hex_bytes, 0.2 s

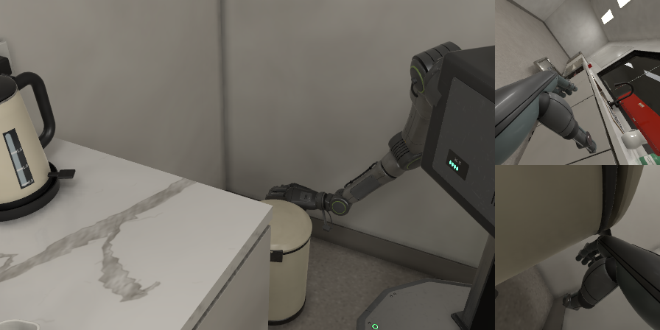R 119 1268 1554, -48 71 51, -84 -54 -5, 84, tips 18 5 148, 25 107 149, 4 107 149, -15 107 145, -33 109 129. L 146 634 320, -100 0 6, 6 -6 100, 114, tips 18 13 147, 25 -124 148, 5 -124 149, -15 -125 145, -33 -123 122. Camera 1539, 0 57 82, 100 0 0

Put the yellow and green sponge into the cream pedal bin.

8117DB823800800800428800800800800800800800800800800800800800800800800800800800800800000800800800800800800800800800800800800800800800
